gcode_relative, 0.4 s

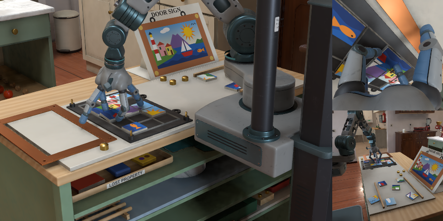R 489 223 838, 15 0 -99, 99 0 15, 51, tips 0 -33 156, 107 0 151, 0 37 157, -107 0 151. Base. Camera -838 1086 1493, 72 -58 -38, -64 -77 -2

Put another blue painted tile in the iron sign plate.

G91 G1 X0.0 Y0.0 Z0.0 A0.0 B0.0 C0.0 S51.6
M100 (thumb) 0.0 -3.0 0.1
M100 (index) 1.7 0.0 -0.5
M100 (middle) 0.0 6.3 1.2
M100 (ring) -1.7 0.0 -0.5
